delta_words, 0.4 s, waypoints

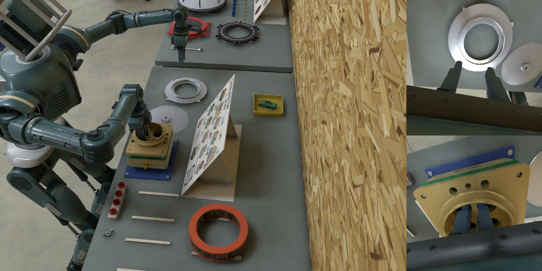R -240 1082 1147, 8 100 -1, 11 0 99, 14. L -111 1047 1624, -2 98 -17, -10 -18 -98, 43. Base. Camera 2019, -1 68 73, 100 1 0

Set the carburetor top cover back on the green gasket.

R down 4 ccw 1 close 14 L up 1 away 1 B500500501
